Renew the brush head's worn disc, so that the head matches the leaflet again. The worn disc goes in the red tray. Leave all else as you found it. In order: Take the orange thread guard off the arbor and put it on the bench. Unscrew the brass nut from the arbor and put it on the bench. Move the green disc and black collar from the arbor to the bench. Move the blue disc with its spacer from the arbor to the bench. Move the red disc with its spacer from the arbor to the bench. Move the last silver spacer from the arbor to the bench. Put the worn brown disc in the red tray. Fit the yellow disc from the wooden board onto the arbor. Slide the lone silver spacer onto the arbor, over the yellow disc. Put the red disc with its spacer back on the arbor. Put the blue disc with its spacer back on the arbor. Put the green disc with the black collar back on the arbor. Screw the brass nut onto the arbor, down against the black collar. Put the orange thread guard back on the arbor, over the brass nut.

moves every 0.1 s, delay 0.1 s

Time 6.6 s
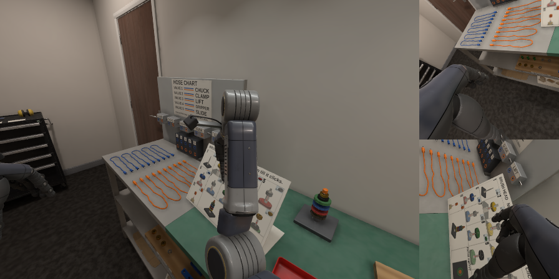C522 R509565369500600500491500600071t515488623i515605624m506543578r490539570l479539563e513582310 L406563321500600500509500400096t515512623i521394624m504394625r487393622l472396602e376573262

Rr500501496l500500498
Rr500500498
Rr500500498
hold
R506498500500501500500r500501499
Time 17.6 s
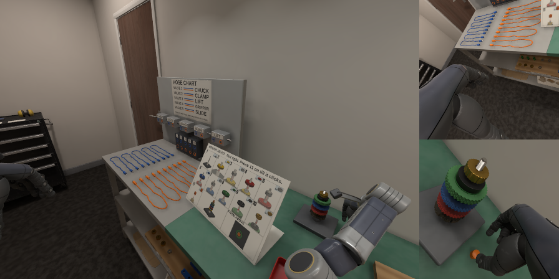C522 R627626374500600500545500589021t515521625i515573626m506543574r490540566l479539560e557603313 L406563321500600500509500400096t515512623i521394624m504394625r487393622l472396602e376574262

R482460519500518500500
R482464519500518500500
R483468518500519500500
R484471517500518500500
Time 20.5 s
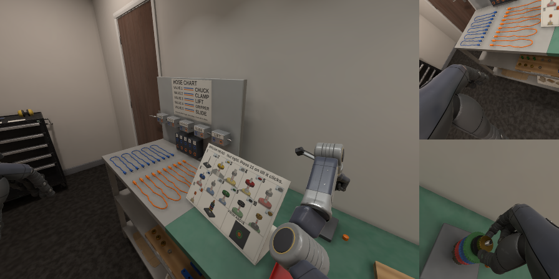C522 R613607389500600500583500555010t515529624i515564624m507543567r491540560l479540554e549590318 L406563321500600500509500400096t515512623i521394624m504394625r487393622l472396602e376573262

R501500499500467500500m500500497r500501498l500501498e503500500
R501500499500453500500
R501500500500449500500
R501500500500449500500m500501498r499501499l500501499
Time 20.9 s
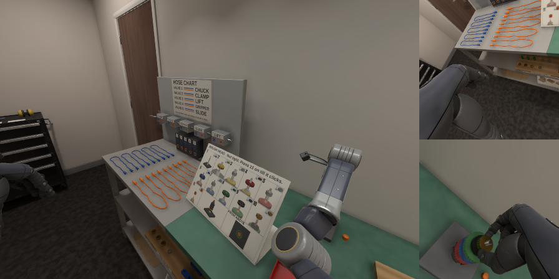C522 R613607390500600499544500590010t515529624i516565625m507543564r491541557l479541552e555589319 L406563321500600500509500400096t515512623i521394624m504394625r487393622l472396602e376573262

R501500499501449501500
R501500499501457501500
R500500499500472500500m500501500r500501499
R500500499500486500500t501519494i502482494
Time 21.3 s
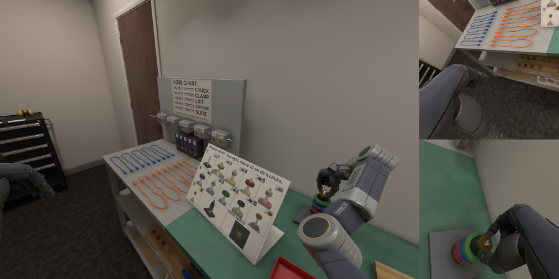C522 R613607390500600500478500597011t516529624i516564625m507545563r490542557l478542551e568582319 L406563321500600500509500400096t515512623i521394624m504394625r487393622l472396602e376573262

R500500499500495501500t499500500i499500500m500499500r500499500
Rt500499500i500501500m500499500r500499501
R501500499500500500500t500498500i501503500
hold
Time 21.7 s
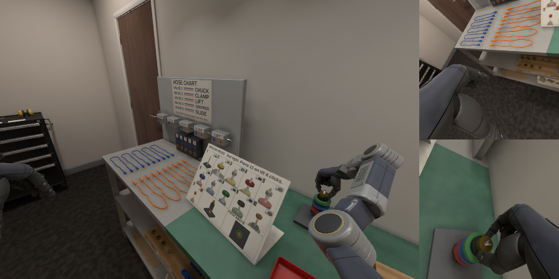C522 R613607390500600500470500595014t516526624i516567625m507544563r490541557l478542551e570581319 L406563321500600500509500400096t515512623i521394624m504394625r487393622l472396602e376573262

Ri500501500
R507500496500502500500i500499500
R518499492500504500500i500498500e507496498
R514499491500506500500
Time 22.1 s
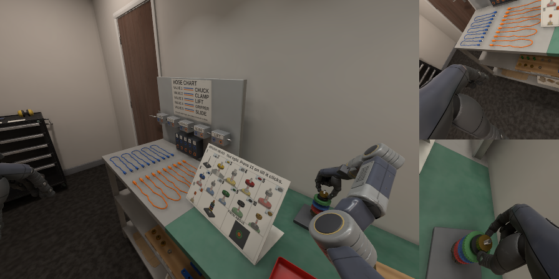C522 R615607389500600500472500596016t516526624i516570625m507544563r490541557l478542551e572580318 L406563321500600500509500400096t515512623i521394624m504394625r487393622l472396602e376573262

R494499493500507500500i500495499
R478500494500507500500
R470500491500506501500i501495499
R472500499499505501500i503489499
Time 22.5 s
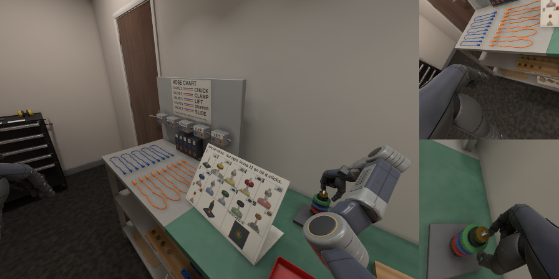C522 R612607387500600501483499599019t516526624i513576626m507544563r490541557l478542551e561586319 L406563321500600500509500400096t515512623i521394624m504394625r487393622l472396602e375573261

R484498516499506500500i503485498
R500498522500506500500t500498500i501496499m500500502r500500502l500499501
R516500510500506500500i499503500m500499506r500498503l500498503
R526501502500507500500t499499500i498505501m500499508r500499505l501498506
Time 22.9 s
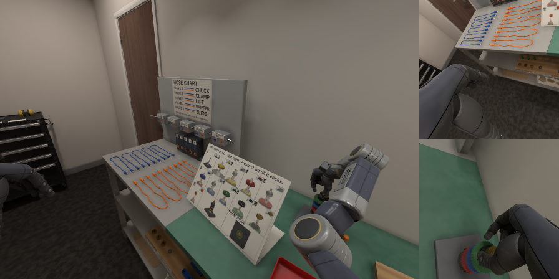C522 R609607393500600500492500600014t517525624i517563624m507544564r490541558l478541552e563584320 L406563321500600500509500400096t515512623i521394624m504394625r487393622l472396602e376574262

R529500503500507499500i499504501
R525500496501507499500t490506499m500500502r500501503
R512500479501507500500t493510499m500501501r500500502
R496500475500507500500t499503500m500500502r500500502l500500501e478516500
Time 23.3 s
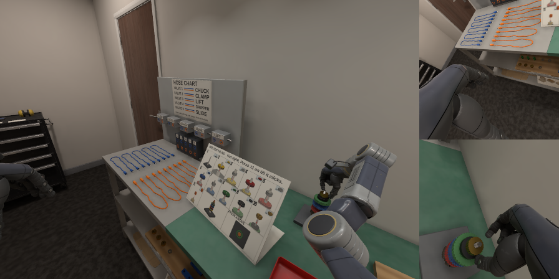C522 R618607391500600500503500600017t514523624i516568625m507543571r490540563l479540557e565585319 L406563321500600500509500400096t515512623i521394624m504394625r487393622l472396602e376574262

R481498489500506500500t501500500i499501500r500500502l500500501e474510501
R474498499500506500500m499500502r500500502l500500501
R471499500500506500500t501500500m499501502
R477500506499506500500i502492499l500499501
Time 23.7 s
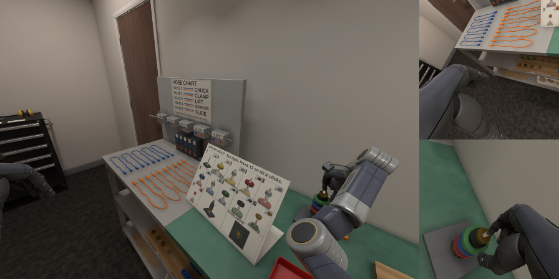C522 R611607387500600501514499599020t514525624i513577626m506543573r490540565l479540558e554589319 L406563321500600500509500400096t515512623i521394624m504394625r487393622l472396602e376573262

R492499521499506500500i502490499m500500501
R507498522500506500500i501496499
R519500505500507500500i500499500
R525500494501507500500i499501500
